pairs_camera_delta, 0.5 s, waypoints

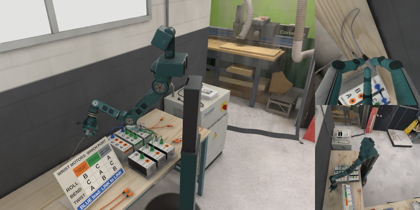R -494 215 1728, -27 81 52, 8 -52 85, 17, tips 0 -17 151, 16 9 151, -13 8 151. Base. Camera 1252, -2 -88 -48

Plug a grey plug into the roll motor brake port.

position x=+4 y=-55 z=-27 rotation rx=+3.4 ry=-7.3 rz=+13.0 grip=-15 thumb thumb_x=+1 thumb_y=+5 thumb_z=-2 index index_x=-10 index_y=-11 index_z=-6 middle middle_x=+4 middle_y=+3 middle_z=+0 | base forward=+0 left=+0 turn_left=+0.0
